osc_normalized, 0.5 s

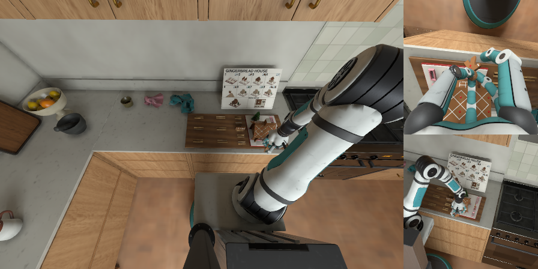R 376 -217 114, -1 5 -100, 73 68 2, 6, tips 0 -2 142, 41 -13 147, 8 14 145, -7 14 146, -37 -12 147. Camera 9 186 851, 51 1 -86, 1 -100 0

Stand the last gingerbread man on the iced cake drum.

[0.138, -0.366, 0.035, 0.046, -0.039, 0.550, 1.00, 0.000, 0.000, 0.000, 0.000, 0.000, 0.000, 0.000, 0.000, 0.000, 0.000, 0.000, 0.000, 0.000, 0.000, 0.000]
